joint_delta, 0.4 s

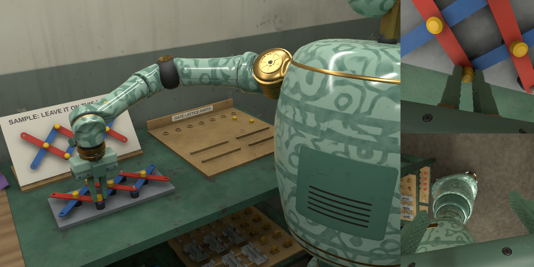R joints 137 51 -96 123 -96 120 -148, 343 -201 332, 0 0 -100, 0 -100 0, 110. L joints 141 96 58 85 -59 -93 -84, -265 581 55, -1 0 -100, 93 -37 -1, 16. Torso joints 321. Base. Camera -804 -140 628, 74 53 -42, 57 -82 -3

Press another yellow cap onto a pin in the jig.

R500500500500500500499500 L498502501498502493504515 B500500500
